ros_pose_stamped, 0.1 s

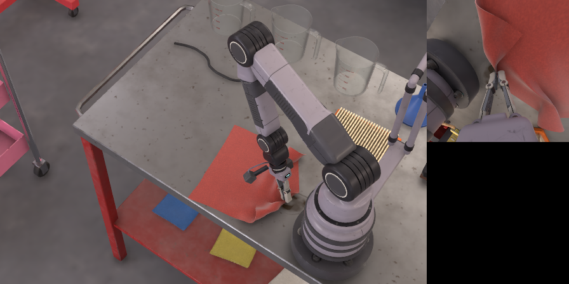R 165 -40 25, -34 8 -94, 91 -21 -35, 2. Camera -248 838 1656, 34 -46 -82, -81 -59 -1
pose: {position: {x: 0.1649, y: -0.0402, z: 0.0248}, orientation: {x: -0.771, y: -0.612, z: 0.109, w: 0.138}}
gripper: {position: 0.0025}

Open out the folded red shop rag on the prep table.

pose: {position: {x: 0.1650, y: -0.0402, z: 0.0247}, orientation: {x: -0.771, y: -0.612, z: 0.110, w: 0.138}}
gripper: {position: 0.0050}
